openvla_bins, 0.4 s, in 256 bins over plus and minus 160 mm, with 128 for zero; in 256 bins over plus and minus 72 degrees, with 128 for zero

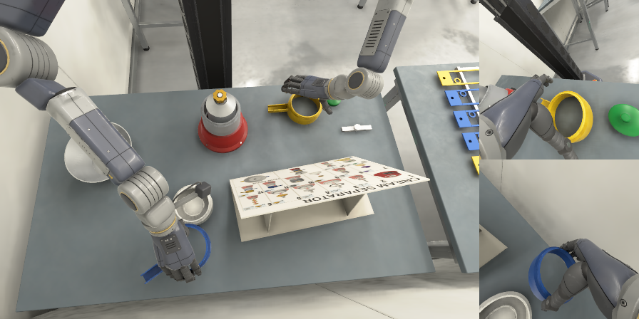R -126 220 627, -2 33 94, 35 89 -30, 96, tips 15 -19 120, 22 108 123, 4 107 125, -13 103 122, -28 98 105. L 228 -201 853, -3 33 94, 76 61 -19, 96, tips 15 36 106, 21 -130 107, 4 -130 108, -12 -131 104, -30 -123 86. Base. Camera 791, 2 -33 -94

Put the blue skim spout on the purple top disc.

133 95 110 128 118 101 255 128 128 128 128 128 128 128 128 128 128 128 128 128 128 128 128 128 128 128 128 128 255 128 128 128 128 128 128 128 128 128 128 128 128 128 128 128 128 128 128
